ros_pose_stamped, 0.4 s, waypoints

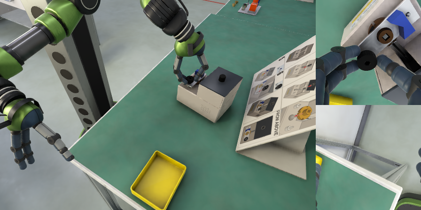R 161 -571 95, 42 -42 -80, -90 -13 -41, 126, tips 0 -75 146, 12 74 147, -12 74 147. L 466 -203 117, 17 -9 -98, 97 20 15, 21, tips 0 19 146, 12 -19 146, -12 -19 147. Base. Camera 479 -709 522, -16 65 -74, 97 24 0
right_pose: {position: {x: 0.1608, y: -0.5707, z: 0.0951}, orientation: {x: 0.684, y: -0.658, z: 0.314, w: 0.006}}
right_gripper: {position: 0.1261}
right_thumb: {thumb_x: 0.0000, thumb_y: -0.0748, thumb_z: 0.1456}
right_index: {index_x: 0.0115, index_y: 0.0736, index_z: 0.1467}
right_middle: {middle_x: -0.0115, middle_y: 0.0736, middle_z: 0.1467}
left_pose: {position: {x: 0.4658, y: -0.2029, z: 0.1169}, orientation: {x: 0.633, y: 0.769, z: 0.019, w: 0.092}}
left_gripper: {position: 0.0208}
left_thumb: {thumb_x: 0.0000, thumb_y: 0.0191, thumb_z: 0.1459}
left_index: {index_x: 0.0115, index_y: -0.0190, index_z: 0.1465}
left_middle: {middle_x: -0.0115, middle_y: -0.0185, middle_z: 0.1472}
base: {forward: 0.0000, left: 0.0000, turn_left: 0.000}

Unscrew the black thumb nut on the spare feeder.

right_pose: {position: {x: 0.1608, y: -0.5710, z: 0.0949}, orientation: {x: 0.684, y: -0.658, z: 0.315, w: 0.006}}
left_pose: {position: {x: 0.4656, y: -0.2024, z: 0.1166}, orientation: {x: 0.413, y: 0.906, z: -0.006, w: 0.093}}
left_gripper: {position: 0.0036}
left_thumb: {thumb_x: 0.0000, thumb_y: 0.0115, thumb_z: 0.1433}
left_index: {index_x: 0.0115, index_y: -0.0145, index_z: 0.1455}
left_middle: {middle_x: -0.0115, middle_y: -0.0119, middle_z: 0.1451}
base: {forward: -0.0001, left: -0.0001, turn_left: 0.000}
